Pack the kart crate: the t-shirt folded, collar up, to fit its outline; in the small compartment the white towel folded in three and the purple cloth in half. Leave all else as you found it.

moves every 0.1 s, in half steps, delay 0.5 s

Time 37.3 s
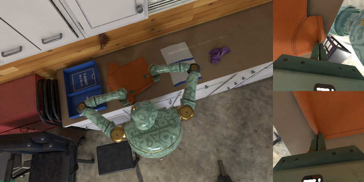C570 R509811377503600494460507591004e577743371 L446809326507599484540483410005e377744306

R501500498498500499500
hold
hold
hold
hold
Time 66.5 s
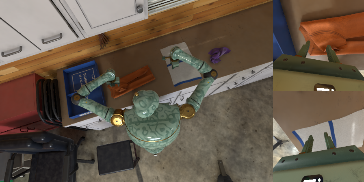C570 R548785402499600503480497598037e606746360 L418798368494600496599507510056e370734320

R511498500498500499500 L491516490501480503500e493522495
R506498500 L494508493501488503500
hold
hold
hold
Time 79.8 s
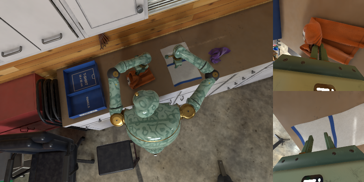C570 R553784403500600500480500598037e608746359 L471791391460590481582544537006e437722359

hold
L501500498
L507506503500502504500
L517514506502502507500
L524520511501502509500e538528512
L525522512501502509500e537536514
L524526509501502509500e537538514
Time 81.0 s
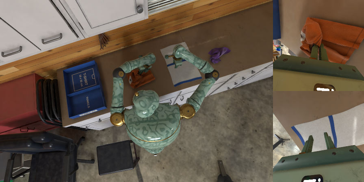C570 R553784403500600500480500598037e608746359 L476795393454587482579549536006e444727362

L509522504502504505500
L510518502502504505500e510524502
Le501518503
hold
hold
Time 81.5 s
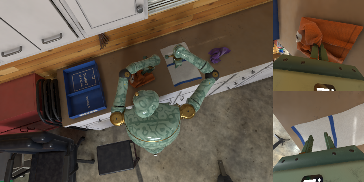C570 R553784403500600500480500598037e608746358 L481803395447583485576555535006e454737364

hold
hold
L500500500
L500500500500500500503
hold
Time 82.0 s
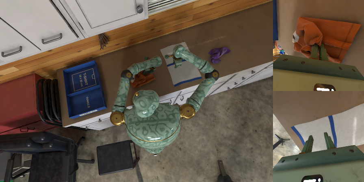C570 R553784403500600500480500598037e608746359 L483806396445582486575556534006e456741364

L501498498500500500509
L501496498
L500494500500500500509
L500494500
L504494501501500498506
L509492504504500495500
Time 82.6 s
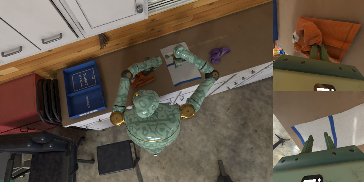C570 R553784403500600500480500598037e608746359 L483806396445582486575556534018e456741364

L513490505505500493507
L515486506504500491500
L516482504505500487500
L514474503506498483500
L510466502506498479505
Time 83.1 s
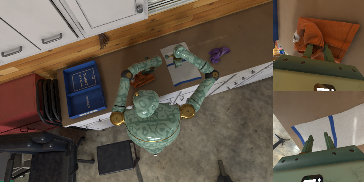C570 R553784403500600500480500598037e608746359 L483805396445583486576556534033e456741364

L510458502507498475500
L507454498508498473500
L500452496506498472500
L486454486504498472503
L473454475504498472500
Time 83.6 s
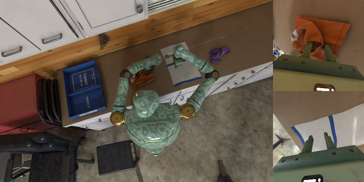C570 R553784403500600500480500598037e608746359 L487800398455589490581545538045e451736364

L464454465504500474500
L457454460504500474500
L463466467501498479500
L479484481500498489500
L494496493
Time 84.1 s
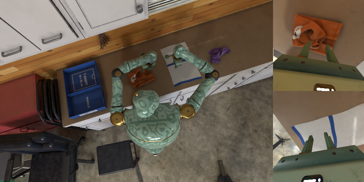C570 R553784403500600500480500598037e608746359 L487788396478598495589522541048e433729362

hold
hold
hold
R494498498 L494500500500510500500
R485500499500498500500 L487502499498522499500
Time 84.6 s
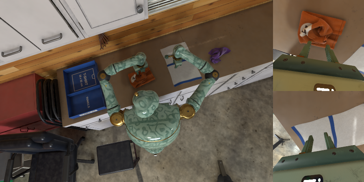C570 R553784403500600500480500598037e608746358 L479780389495600498591505542048e417726358

R477502498 L482502497498528499500
R472502496500496500500 L478502496498528499500
R465502495500496500500 L478502496501530498500
R461502496500496500500 L480500497501532498500
R455502496500496500500 L477502498498534499500
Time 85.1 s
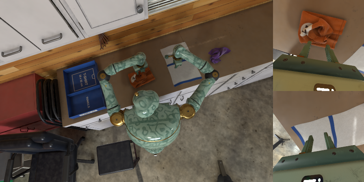C570 R553784403500600500480500598037e607746359 L478780389495600498592505540048e416727358

R451502494499494502500 L477502498498534499497
R447502493499494502500 L475502497500536500500
R445504494500494500500 L475502497500536500500e475526497
R443504493500494500500 L475502497498538499500
R442504495500494500500 L475504497498538499500
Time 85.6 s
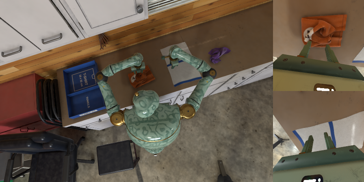C570 R544785402500600500477500597037e601745363 L473781389496600499599504511048e410731358

R440504494502492501500 L475502497498538499500
R438504494502492501500 L474502496498538499500
R439504492499494502500e452508518 L475502497499538497500
R441504493499494502500 L475502497501536498497
R442504495500494500500 L475502497500536500500
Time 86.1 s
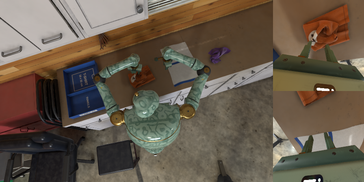C570 R530786401500600500472500596037e591744369 L466782389497600499597503478045e404737357

R445504494502494501500 L475502497500536500500
R446502495502494501500 L475502497498536499500
R451502494500494500500 L475502497498536499500
R455502496500494500500 L478502496498534499500e487526495
R459504495 L480502497500532500497e484522492
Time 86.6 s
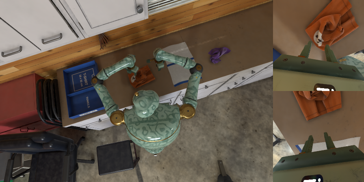C570 R516787400500600500467500594037e581745372 L460782388498600500586502449043e399742355

R464504495499496502500 L480502497500530500497e486518492
R470502495 L482500497500530500500
R475500497502496501500 L482502497498528499500
R482498497 L484502498498524499500
L490500498500514500500
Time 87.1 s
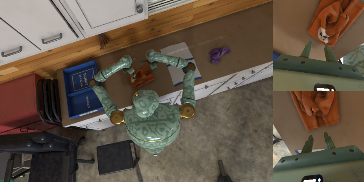C570 R501788399500600500461500592037e567745375 L453783388499600500563500422041e393748353

R498500499
L501498498500500500500
hold
R497498497500498500500 L500500500501500498500
R483498487500492500500 L500500500501500496500
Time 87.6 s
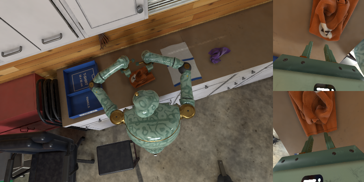C570 R495789398500600500459500591037e562746376 L448784388500600500542500409039e390751351

R468500477500486500500 L500500500503500493500
R458502469500480500500 L499498502504500489500
R456504468500478500500 L499498502503500486500
R463508473500480500500 L499500502504500484500
R472510479500484500500 L499500504505500482500
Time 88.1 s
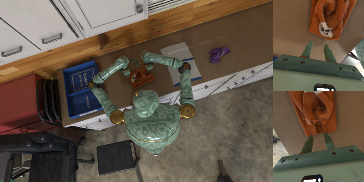C570 R494789398500600500458500591037e562746376 L448784388500600500542500409039e390751351

R484516485500486500500 L499500504506500483500
R493522491499488502500 L500498504506500483500
R498530495499490502500 L501498503504500484500
R499534497500492500500e499536502 L499500502504500484500
R499536497 L499500502505500487500
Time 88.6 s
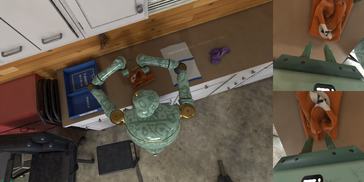C570 R484790392500600500443500582037e553747376 L448784388512599503541498409039e386757348

R501532498 L499498502504500489500e495524492
R501520498
hold
hold
hold
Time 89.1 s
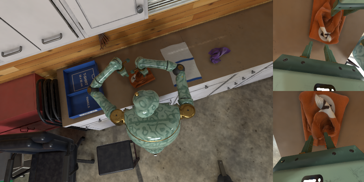C570 R483798390500600500436500576037e552755376 L448784390526596508541496409039e383763344

hold
hold
L503500499
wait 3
R502500501500498500496
R504502501500500500490
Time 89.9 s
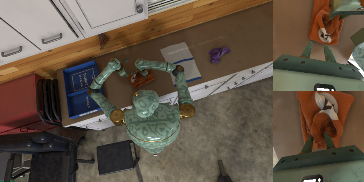C570 R482801390500600500436500576037e552757376 L448784390529595509541496409039e383765344

R504504501500500500490
R503504499500500500490
R501502498500500500490
R501502498
hold
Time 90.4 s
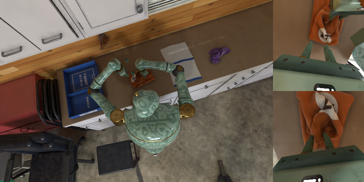C570 R483801390500600500435500576027e553757376 L448784390529595509541496409039e383765344

R501500498500500500493
R502498501500500500493
hold
hold
hold
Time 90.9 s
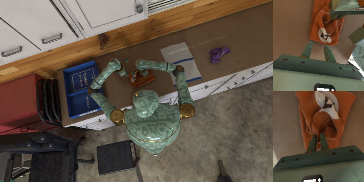C570 R483802390500600500435500576013e553758376 L448784390529595509541496409039e383765344

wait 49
R503494497505502504500
R508488495509504510500
R513484494512506513500 L501498498
R515484493511508515500
R516486491513508516500
R518488492513510518500
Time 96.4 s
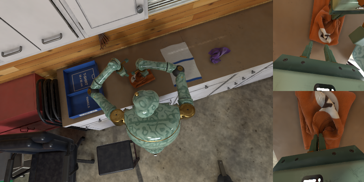C570 R483802390500600500435500576004e554757376 L448784390529595509541496409039e383765344

R521492489514510518500
R524498488514512520500
R525502486514514520500
R525504484514514520500
R525504484514514520500
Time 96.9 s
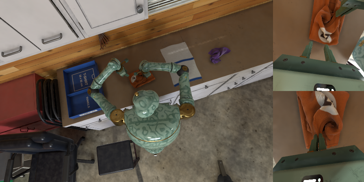C570 R487799389488599512441483579004e565759376 L448784390530595509541496409039e383765344

R524504488512514519500
R523506491508512518500
R520510493507510515500
R517514496505510515500
R514514497506508513500
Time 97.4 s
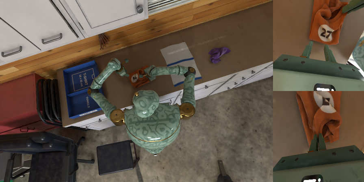C570 R492799386474593525454465582004e576764374 L448784390530595509541496409039e383765344

R514514497505508510500e524534481
R512512496503506510500
R507508498502504505500
hold
hold
